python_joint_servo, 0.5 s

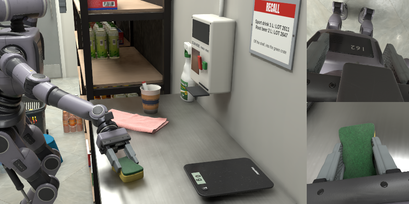R joints 70 66 -83 30 -142 34 69, 454 -877 28, 30 -83 -46, -94 -35 2, 47. L joints 163 -6 -114 57 -14 110 -120, 279 -23 415, 0 0 -100, 0 -100 0, 94. Torso joints 348. Camera 346 -1802 562, 19 92 -34, 98 -21 -1
right.servo_j([1.229, 1.157, -1.455, 0.516, -2.484, 0.588, 1.197])
right.gripper.move(0.047)
left.servo_j([2.846, -0.100, -1.996, 0.996, -0.242, 1.921, -2.090])
left.gripper.move(0.094)
torso.move(0.348)

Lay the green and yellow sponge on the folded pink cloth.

right.servo_j([1.313, 1.380, -1.429, 1.083, -2.601, 0.878, 1.295])
right.gripper.move(0.045)
